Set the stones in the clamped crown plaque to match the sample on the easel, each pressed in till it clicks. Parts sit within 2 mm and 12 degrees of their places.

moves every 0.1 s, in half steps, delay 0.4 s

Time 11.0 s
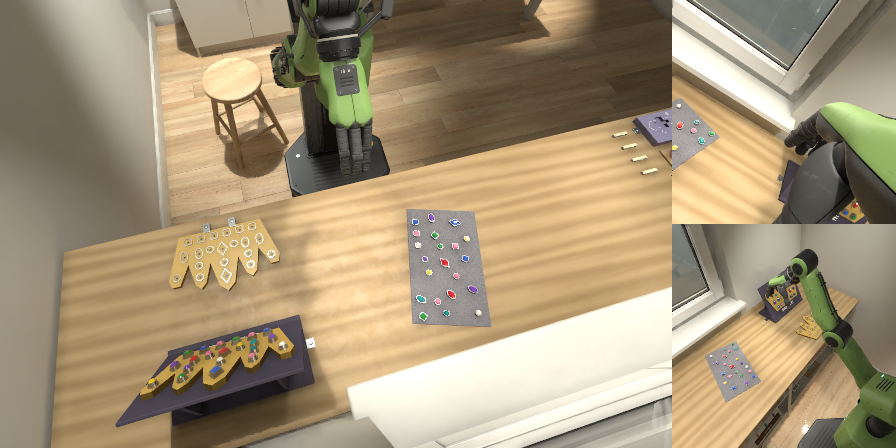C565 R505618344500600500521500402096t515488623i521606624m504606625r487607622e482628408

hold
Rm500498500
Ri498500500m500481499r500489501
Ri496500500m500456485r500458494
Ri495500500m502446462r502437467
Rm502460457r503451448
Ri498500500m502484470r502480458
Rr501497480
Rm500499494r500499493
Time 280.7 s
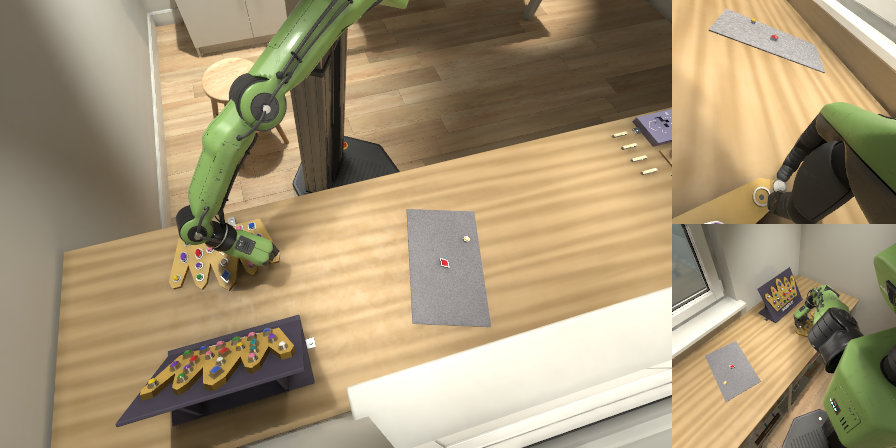C565 R452709326507599516594499465004t515534624i516561624m507545564r490542558e460621369

R500512500497502502500
R500510500497500502500
R500508500
R498508501498502501500
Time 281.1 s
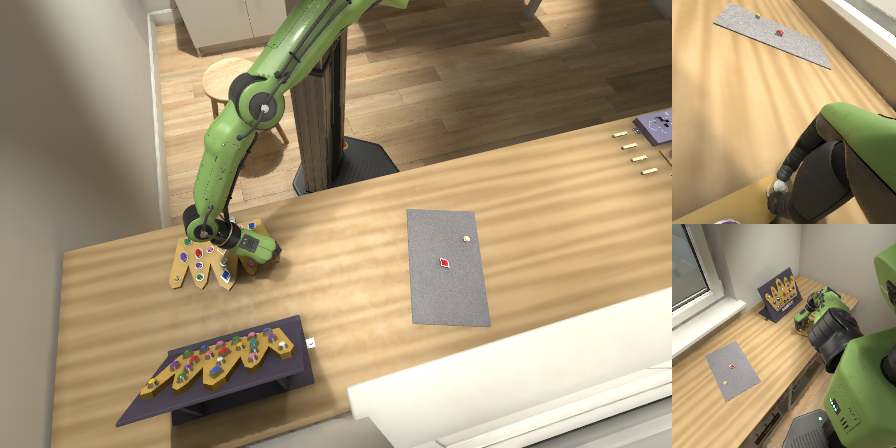C565 R453713327506599513593499464004t515534624i516561624m507545564r490542558e459623371

R498506501498502501500
hold
R501504502
hold
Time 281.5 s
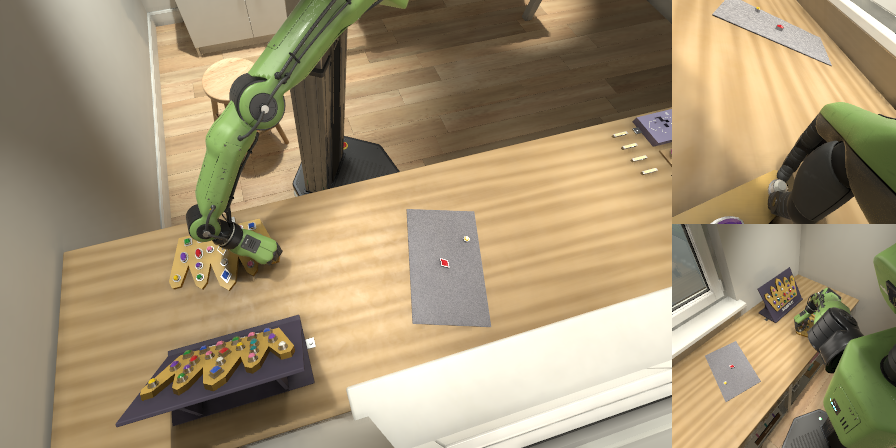C565 R453715327505599512593500463004t515535624i515562625m507545564r490542558e459623371

hold
R500490500503498498500t500502500i500497500
R506476498508498494500t500499500i500499500
R531478492513500493500t500498500i500501500
R561488485514502492500t500495500m500500502r500499502
R582490477516504491500i500503500m500501504r500499505
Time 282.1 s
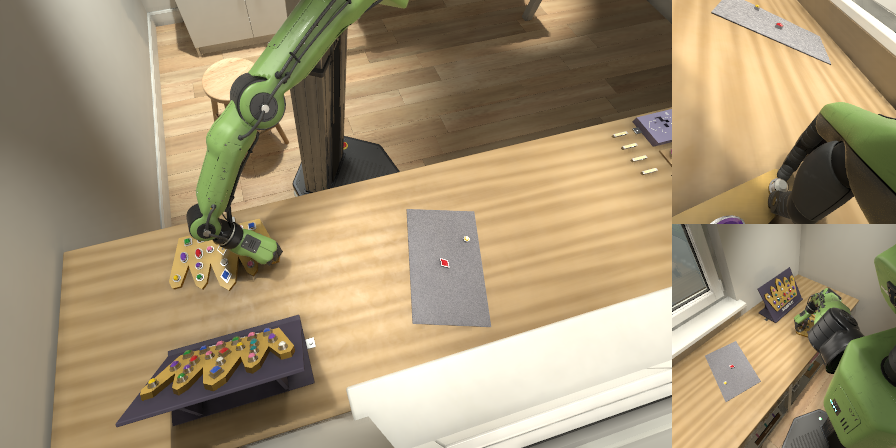C565 R453714327505599512593500464004t514535624i515562625m507545564r490542558e459623371

R597490470515506489500t502505499i500501500
R605494464513506491500t503508498i500505500m500500502r500499503
R598490461513508493500t501498500i500505500m499498505r500499503
R592488463509512496500t500496500
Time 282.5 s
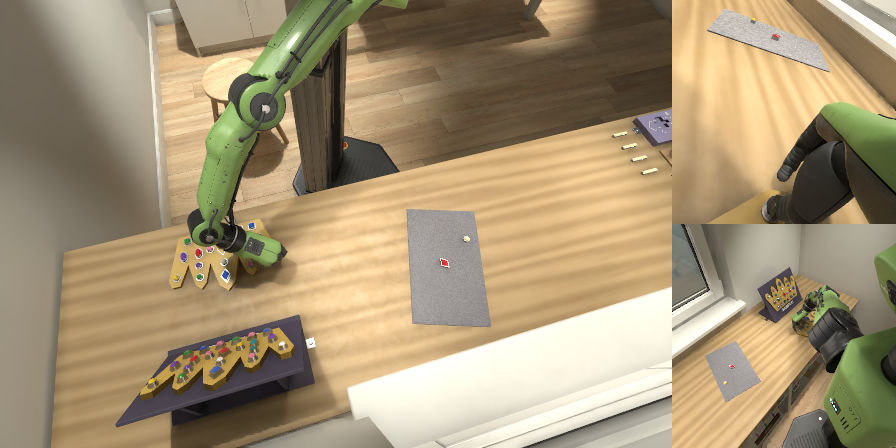C565 R460711325509598520593499463018t512521625i515563625m507545565r490541559e461619367

R585492463508514497500t500497501r500500502
R584498466505514496500m500500502r500500502
R587500467503516498500m500500502
R590502467502518499500
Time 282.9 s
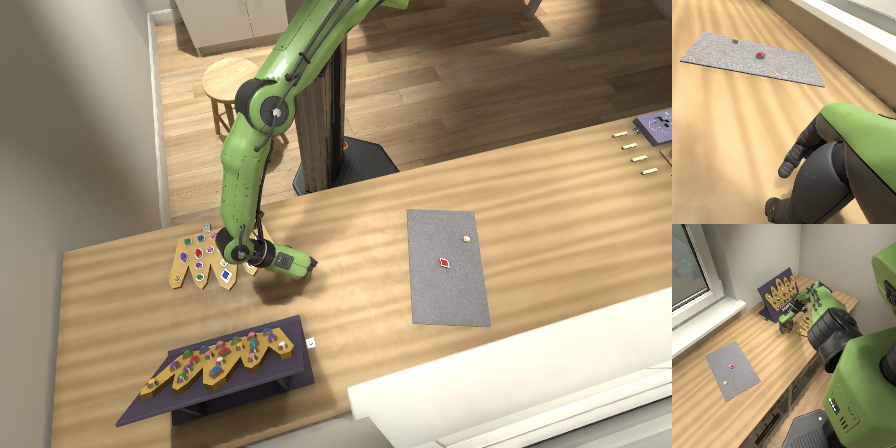C565 R484708317516594530590498457015t515526624i516568625m506544571r490540564e467617360

R590502472500518500500
R590502474498520501500
R588502476497520500500
R585500478497522500500
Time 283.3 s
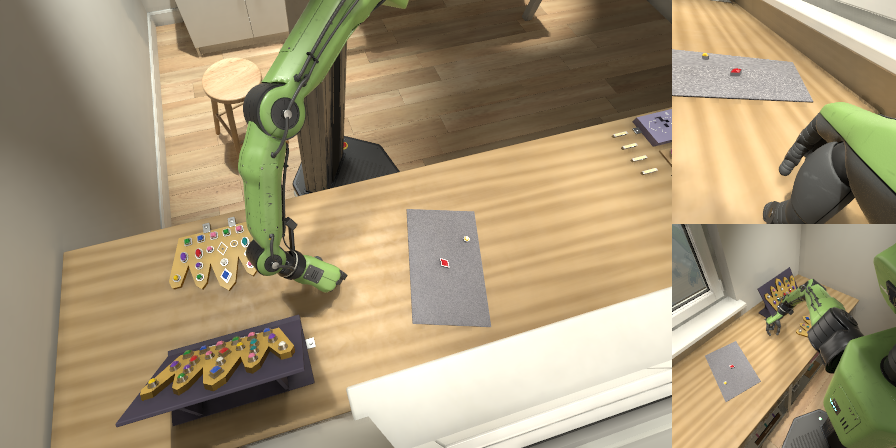C565 R500708310520593531585499448017t515524625i516569625m506543573r490540566e472615356

R582500480496524501500
R583500485493524500500
R583500489492526499500
R581500496490528500500
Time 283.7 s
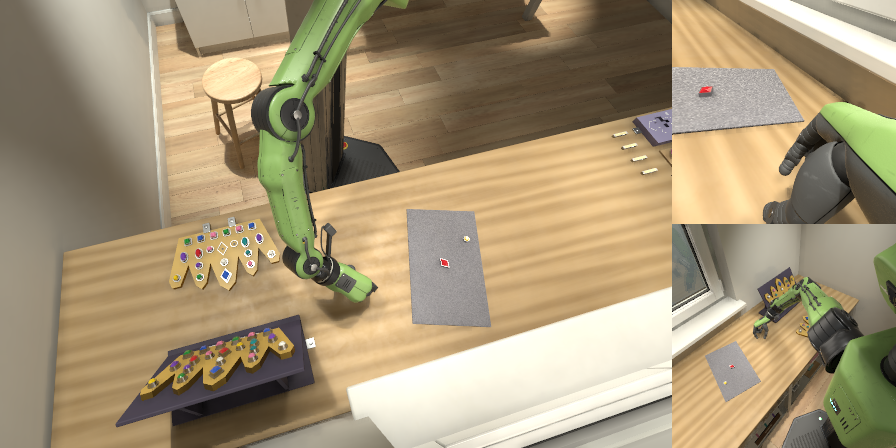C565 R522709304525593527576498435017t515524625i516569625m506543574r490540566e476613353

R577500501490530500500
R569498507490532500500
R561498513488532501500
R553500519488532501500
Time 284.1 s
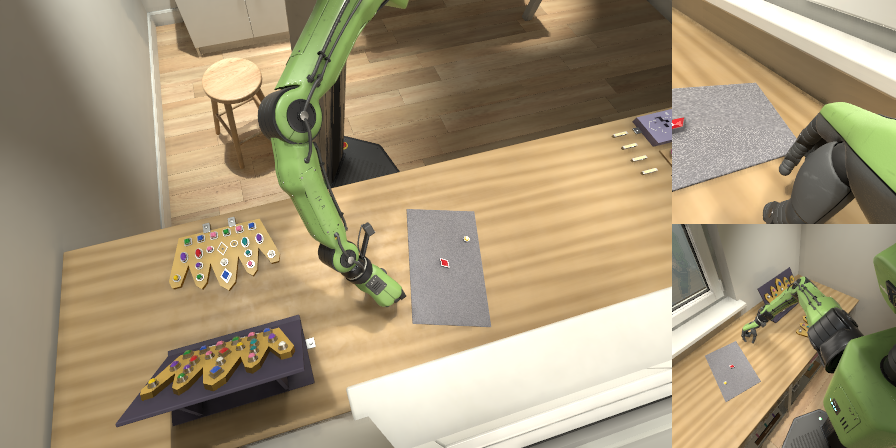C565 R537709301529594518564495423017t515524625i516569625m506543574r490540566e478613352

R546498523490532503500
R541498530491534504500
R538498532492534506500
R536500533495536506500
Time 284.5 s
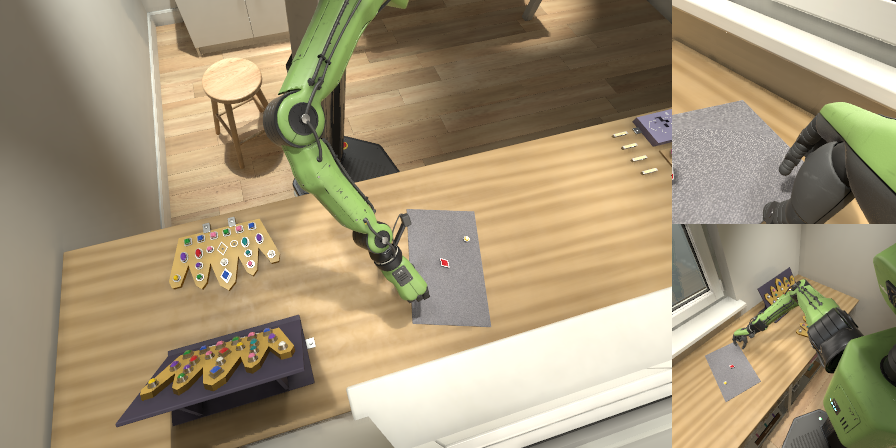C565 R553708303531595502542488410017t515524625i516569625m506543574r490540566e479619354

R533500533499536508500
R531500532503536510500
R528500529505534514500
R527502527509534516500
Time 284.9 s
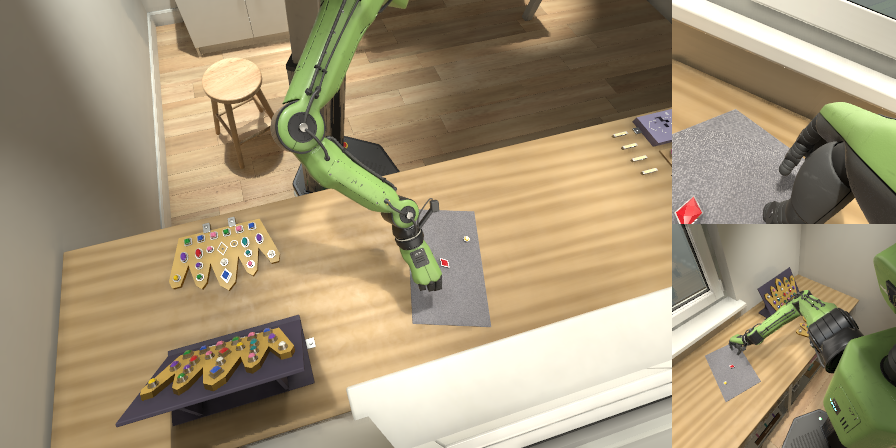C565 R560708308527596491522484404017t515524625i516569625m506543574r490540566e481631360

R526504526513534515500
R522504524513530515500
R515504521515524514500
R508504514511520512500
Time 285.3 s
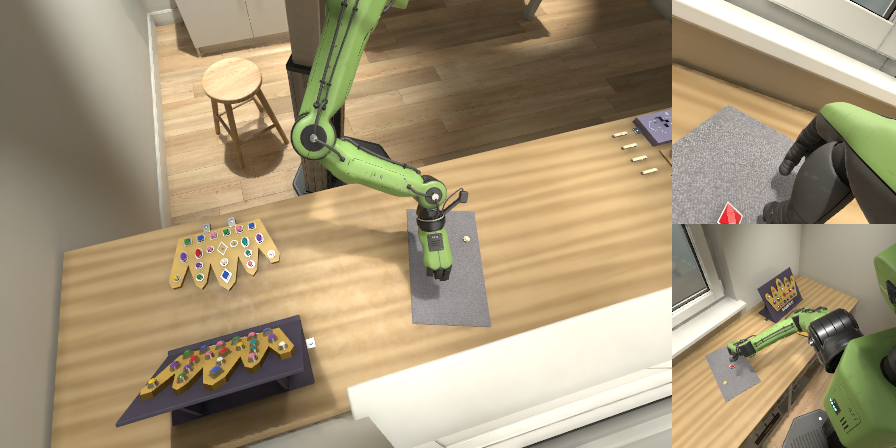C565 R566708315517598488498488401017t515524625i516569625m506543574r490540566e491646367

R504502509509514509500
hold
R501500502
hold
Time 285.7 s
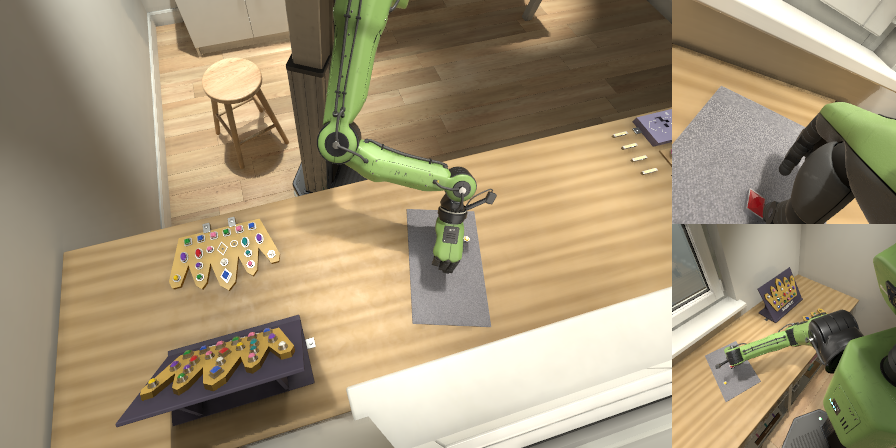C565 R570709320504600496477497403017t515524625i516569625m506543574r490540566e503653372

hold
R506514498502498499500
R512528496503496498500
R509532496505498496500
R503526498t500502500i499499501
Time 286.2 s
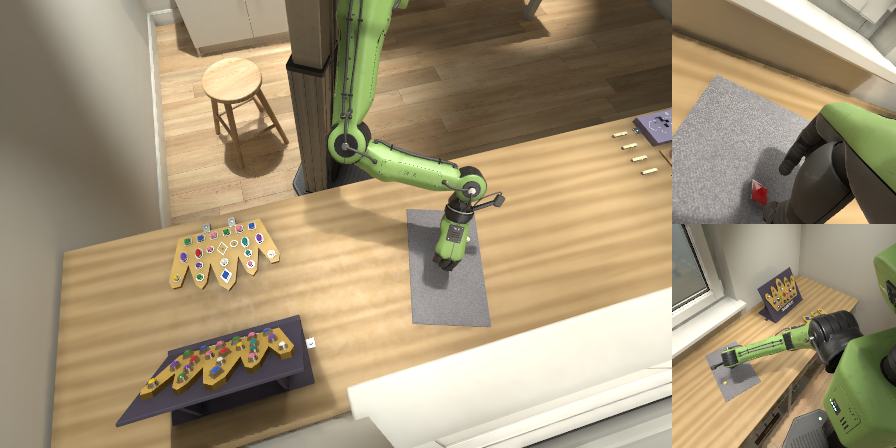C565 R570709321502600498474499403017t515524625i516569625m506543574r490540566e505654372

R500518500500500497500t500506499i500498500r500500499
R498512501500498497500t500501500i500498500r499500500
Ri500499500r499500500
Rr500500501
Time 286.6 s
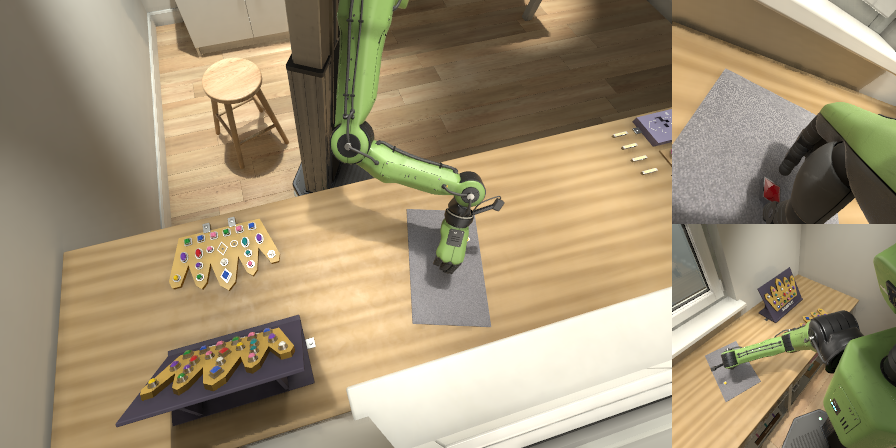C565 R571715320503600501475501403017t515524625i516569625m506543574r490540566e508656374

Rr501500500
Rt500506500i500495500
hold
R501504502t500506500i500494500
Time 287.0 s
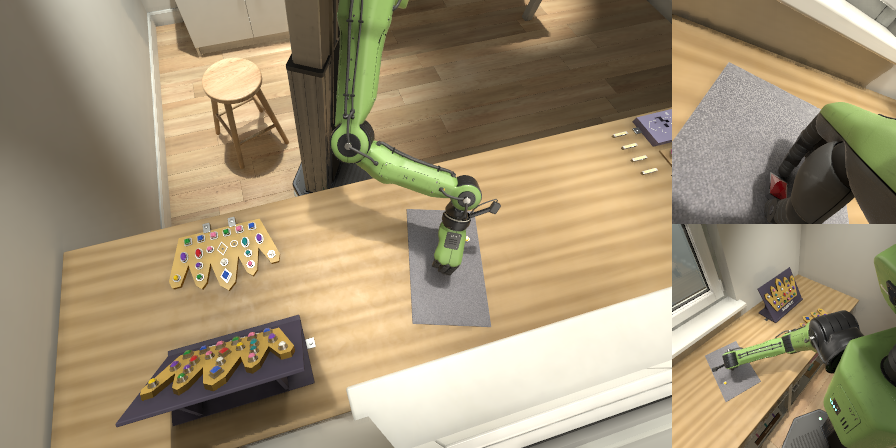C565 R572717320505600501476502403015t515526625i515568625m506543574r490540566e507656374

R501504502t500505500i500494500
Rt500505500i500493500
Rt500502499i500495499
Rt501506498i502491497m500500498r500500498
Rt501508497i502490496m500500497r500500497
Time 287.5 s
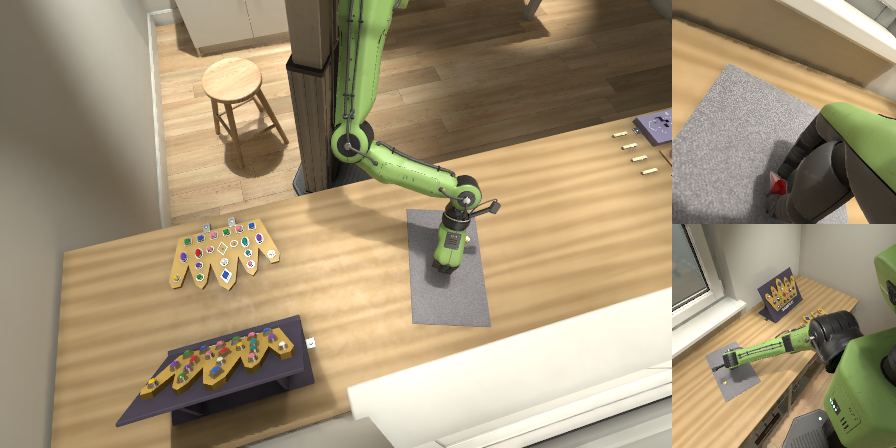C565 R572716320505600501476502403008t515532625i515565626m506543574r490540566e507656374

Rt501510497i502490497m500500497
Ri501491498m500500497r500500497
Rt501509498m500500497r500500497
Rm500500497
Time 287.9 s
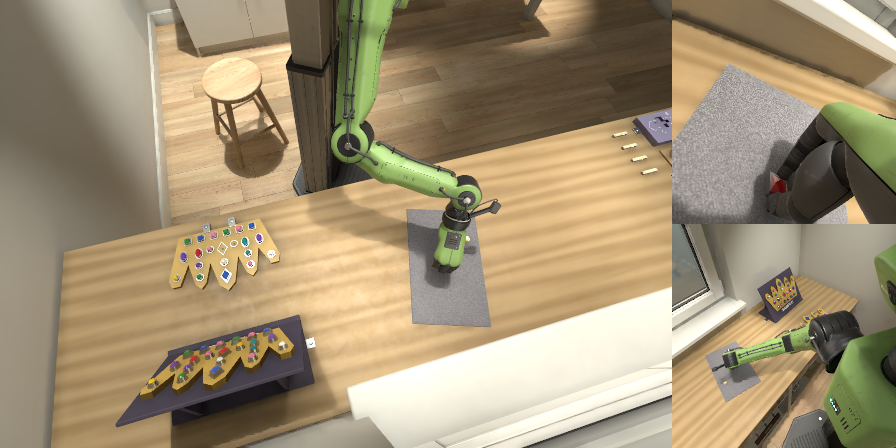C565 R571717320505600501476502403006t515532625i516563626m506544572r490540564e507656374

Rm500500497r500500497
hold
Rm500500497r500501498
R500500503
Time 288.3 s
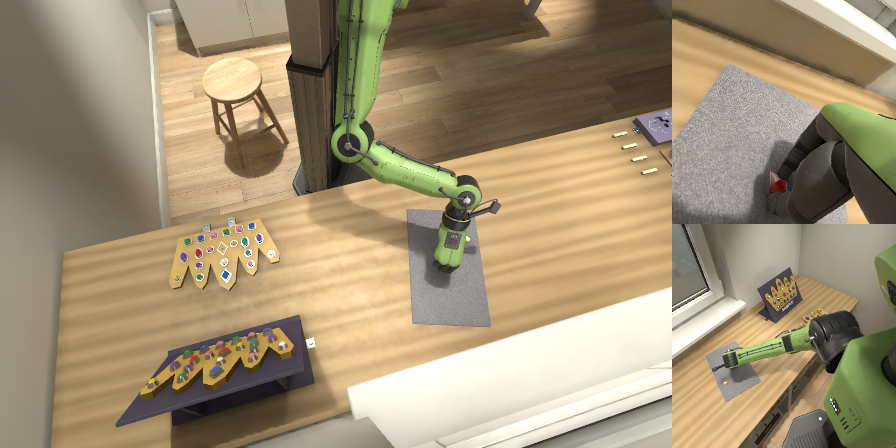C565 R572716320505600501476502403006t515533625i515563626m506544568r490540561e507656374

R500490503e501486502
R500472500i501490497m500501499r499501499e501468502
R500454500e502456499
R500444500e499452498
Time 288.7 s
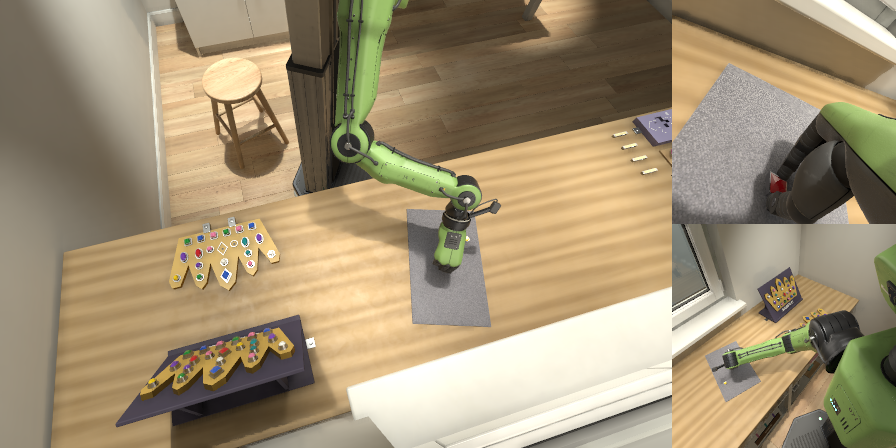C565 R572716320505600501476502403006t515533625i515563626m506544565r490541558e507656374

R500442500e498452497
R500450500e499454498
R500454500e500454500
R500456500e500456500
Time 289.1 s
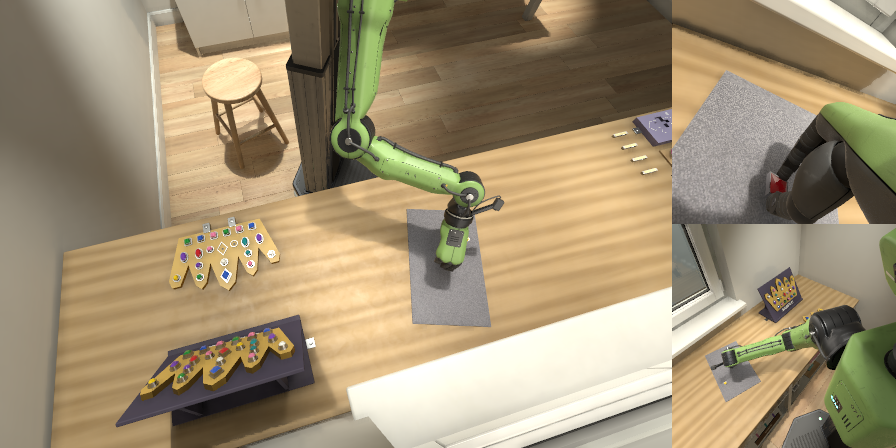C565 R572710320505600501476502403006t515532625i515562626m506545564r490542557e507647374

R500456500e500456500
R498462501e501456502
R500476500e502470503
hold
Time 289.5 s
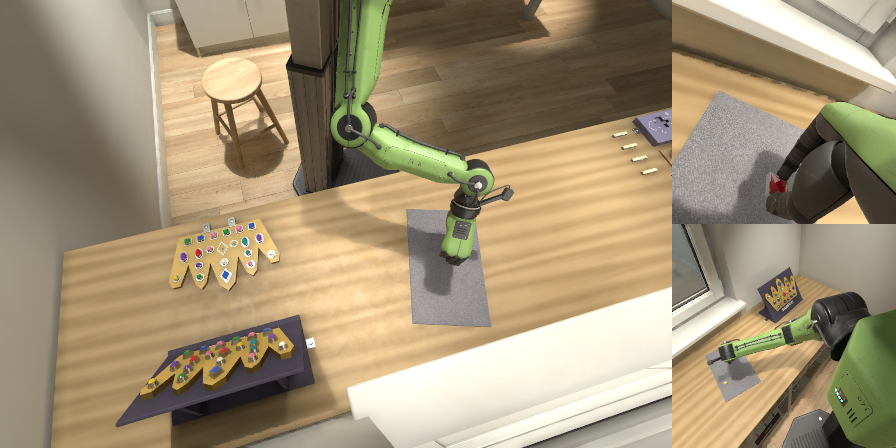C565 R572698320504600501476502403006t515532625i515562626m506545564r489542557e507637374

hold
hold
hold
hold
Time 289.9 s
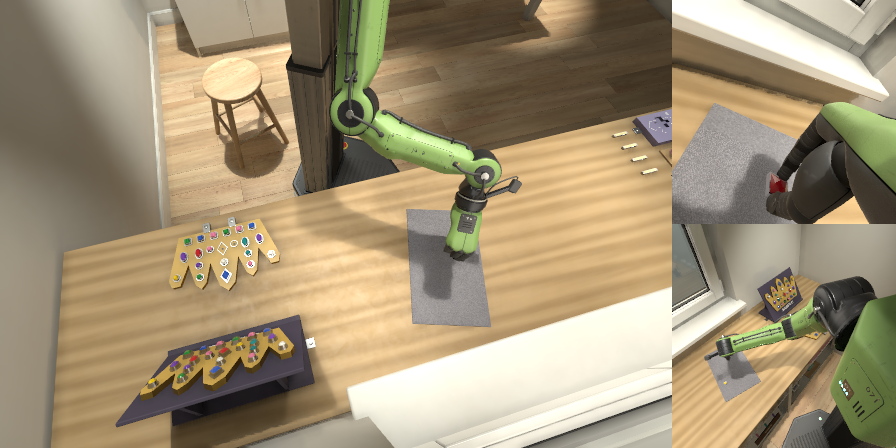C565 R571692320505600501476502403006t515532625i515562626m506545564r489542557e507631374

R484504499498502501500
R466512497497502500500
R442520495496504501500
R425526492493506500500
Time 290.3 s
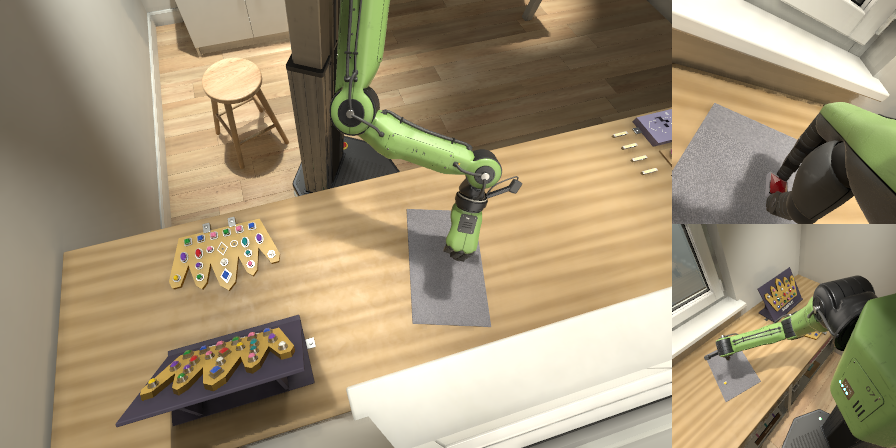C565 R571692320505600501476502403006t515532625i515562626m506545564r489542557e507631374

R411530493493506500500
R404530493493506500500
R401528493493506500500
R398526492496506501500
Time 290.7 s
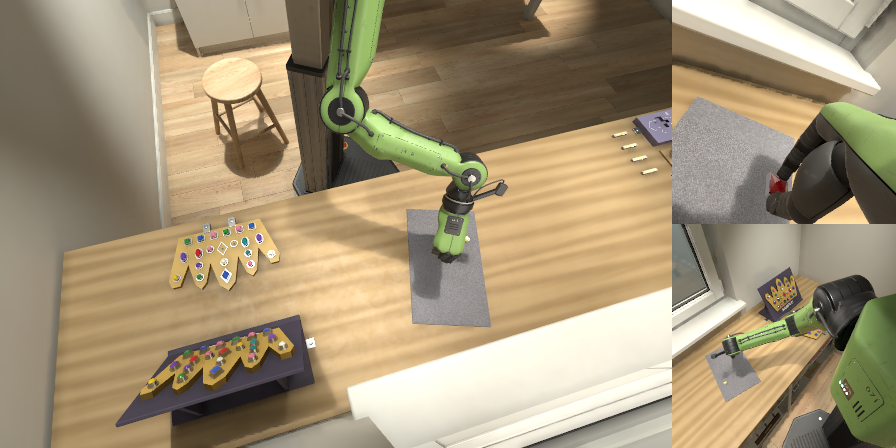C565 R558697319504600497473498404006t515532625i515562626m506545564r489542557e499629374

R398522492496506501500
R400518491496508501500
R399514494497508500500
R396512496497506500500
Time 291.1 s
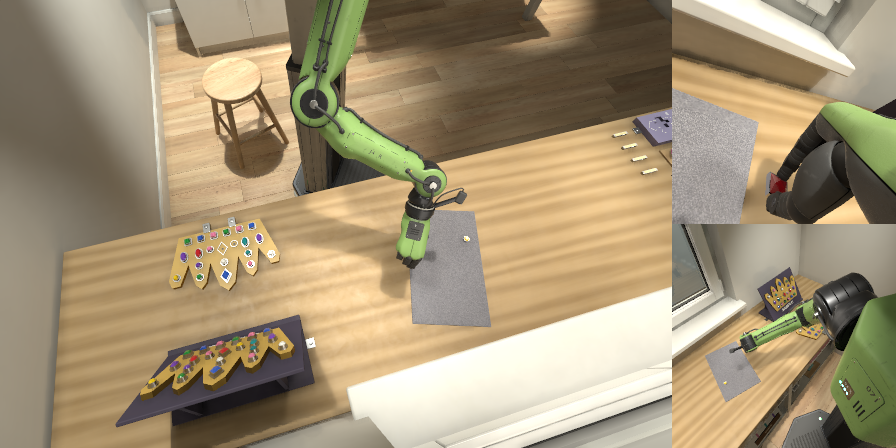C565 R537703317504600492469494405006t515532625i515562626m506545564r489542557e484623373

R396510496498506501500
R396508496498508501500
R397506498500508500500
R397504498501508502500
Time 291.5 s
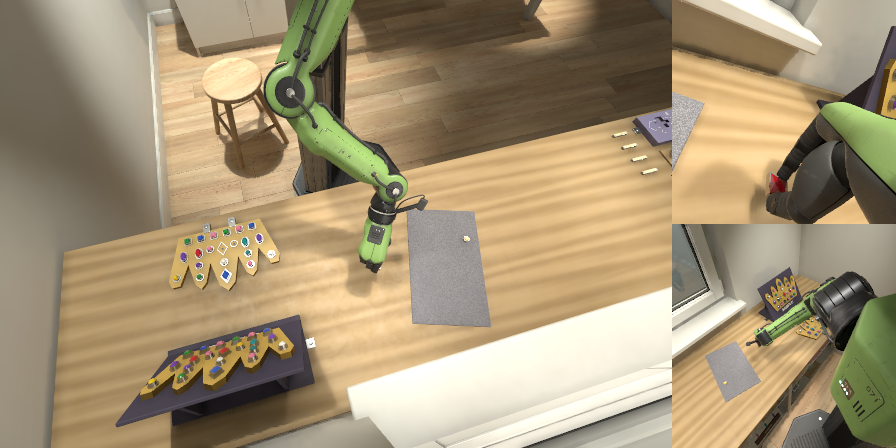C565 R518706316504599490464492407006t515532625i515562626m506545564r489542557e473614371

R394502497501508502500
R394500497503508500500
R393498499503508500500
R394496500504510502500
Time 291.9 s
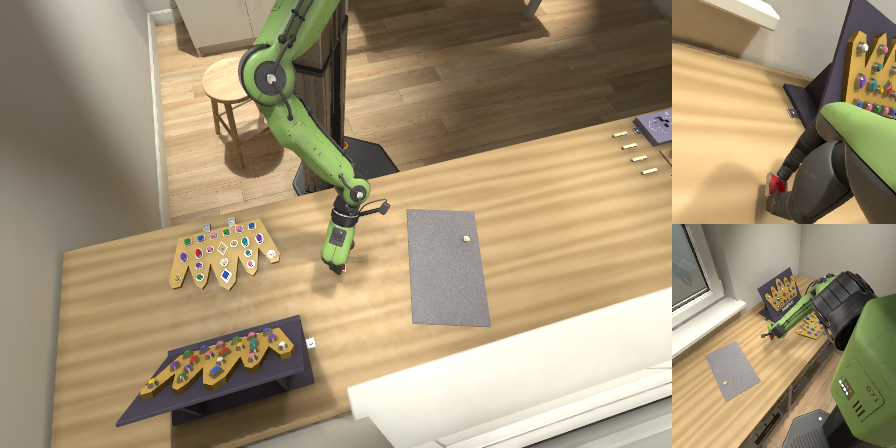C565 R496707315503599490459492409006t515532625i515562626m506545564r489542557e465605370

R395494502504510502500
R396494503504510502500
R396494503504510502500
R396498506504510502500
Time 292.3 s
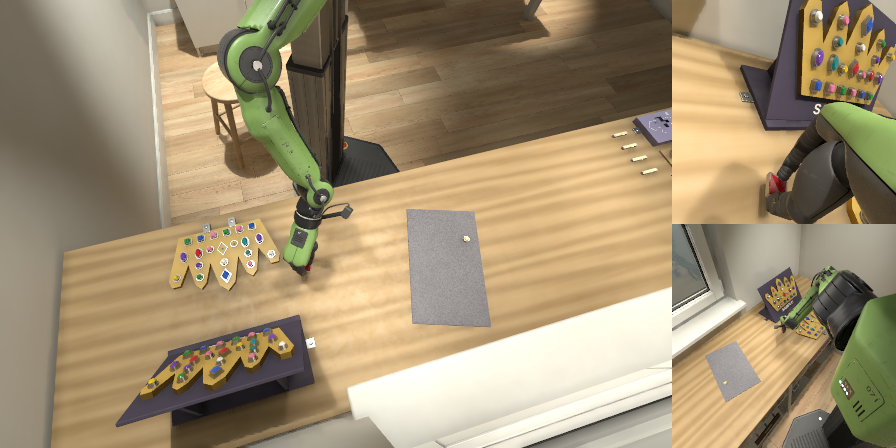C565 R473707315502600491454493412006t515532625i515562626m506545564r489542557e460597369

R396500513504512502500
R395500522504512502500
R399500531506512501500
R403502540504512499500
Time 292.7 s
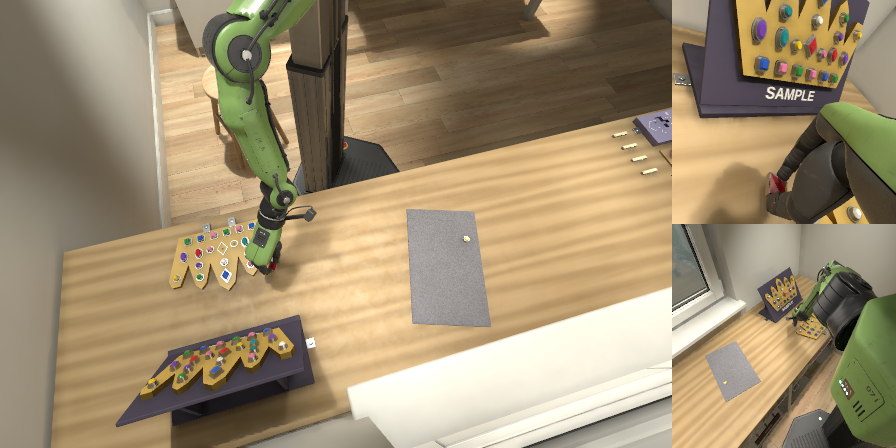C565 R448706316500600494447495415006t515532625i515562626m506545564r489542557e456594371

R415504547506512498500
R429504552506512498500
R450504546506508498500
R466504535504506499500
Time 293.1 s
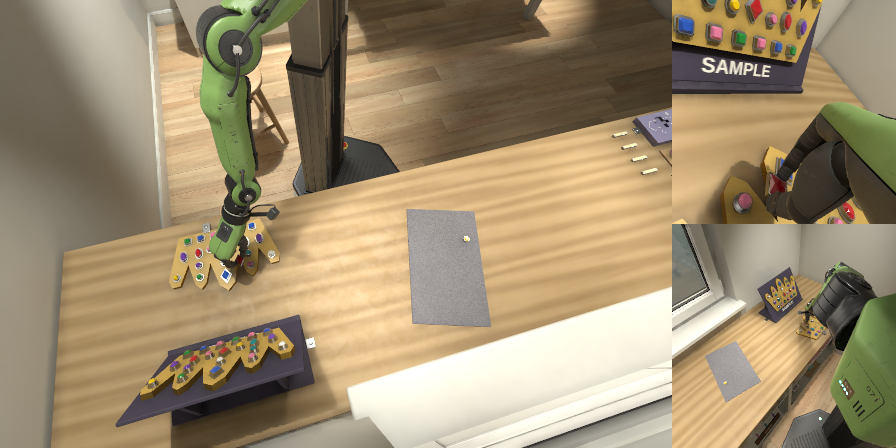C565 R430707322500600498440498420006t515532625i515562626m506545564r489542557e452595377

R484502519
R496500508502502499500i501492498
hold
hold
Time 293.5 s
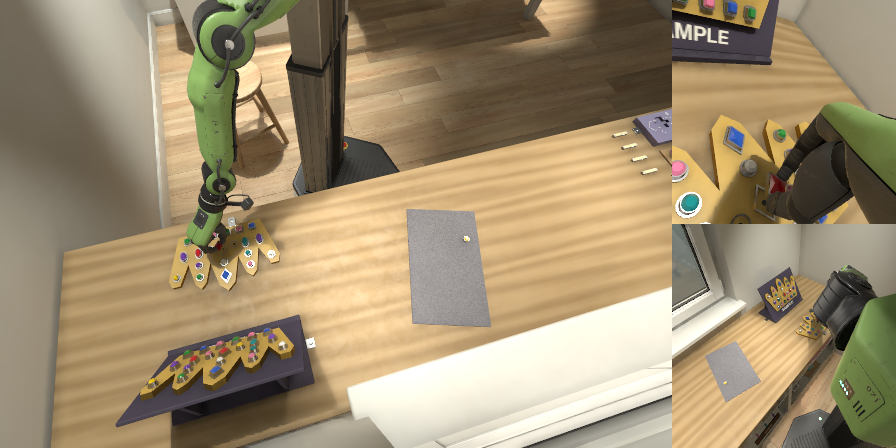C565 R418708331502600502435502424006t515532625i515562626m506545564r489542557e450596383

R508510497500498500500
R511520492500496500500
R508524494
R502520499
